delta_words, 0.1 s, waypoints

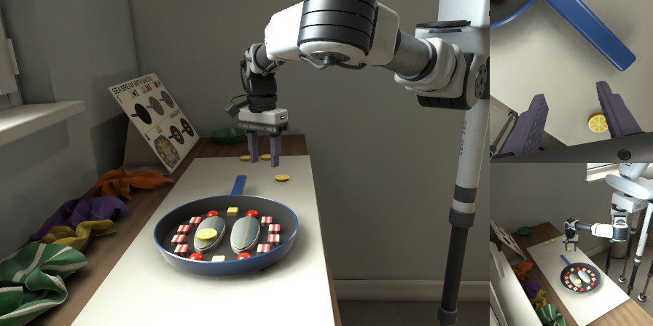R 29 290 892, 0 100 -1, -75 0 66, 52. Base. Camera 391, -2 31 95, 100 6 0

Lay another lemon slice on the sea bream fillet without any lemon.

R right 37 down 13 away 70 cw 10 B500500500
